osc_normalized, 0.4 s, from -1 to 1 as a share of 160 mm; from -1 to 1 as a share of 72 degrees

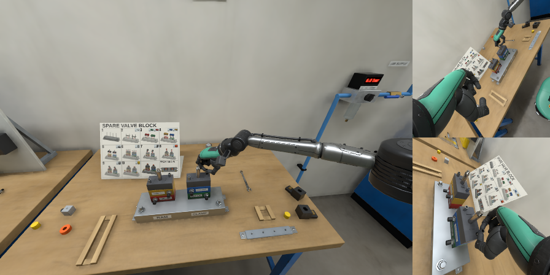R 549 -64 169, 4 7 -100, 62 78 8, 1, tips 17 34 106, 19 55 108, 7 45 62, -10 43 56, -22 42 51. L 270 328 446, 0 0 -100, -86 51 0, 12, tips 17 -28 106, 17 -67 108, 6 -44 74, -10 -40 66, -21 -39 59. Base. Camera 115 -11 600, 85 -10 -52, -11 -99 1

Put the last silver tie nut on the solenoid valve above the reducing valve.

[-0.007, 0.001, -0.017, 0.000, 0.000, 0.028, 0.99, 0.001, -0.006, 0.006, 0.000, 0.000, 0.000, 0.000, 0.000, 0.000, 0.000, 0.000, 0.000, 0.000, 0.000, 0.000, 0.000, 0.000, 0.000, 0.000, 0.000, 0.000, 0.74, 0.000, 0.000, 0.000, 0.000, 0.000, 0.000, 0.000, 0.000, 0.000, 0.000, 0.000, 0.000, 0.000, 0.000, 0.000, 0.000, 0.000, 0.000]
